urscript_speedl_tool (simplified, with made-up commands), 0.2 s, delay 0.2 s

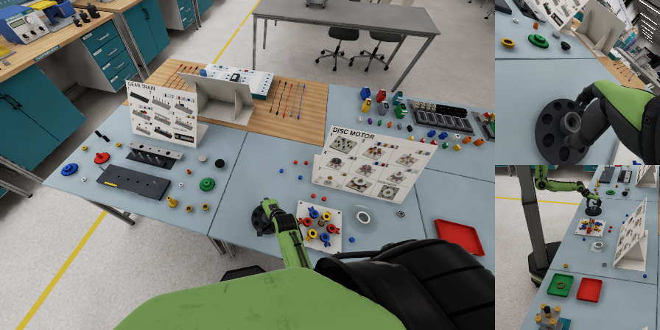R 84 808 276, 0 100 0, -20 0 98, 66, tips 15 6 124, 24 87 125, 6 87 125, -10 41 66. Base. Head -10 56. Camera 856, 0 83 56, 100 0 0

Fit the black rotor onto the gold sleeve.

speedl(in_tool([0.001, 0.000, 0.034, 0.00, 0.00, 0.00]), a=5)
rq_move(80)
set_thumb([0.000, 0.000, 0.000])
set_index([0.000, 0.000, 0.000])
set_middle([0.000, 0.000, 0.000])
set_ring([0.000, 0.000, 0.000])
set_base([0.000, 0.000, 0.00])
set_head([0.00, 0.00])
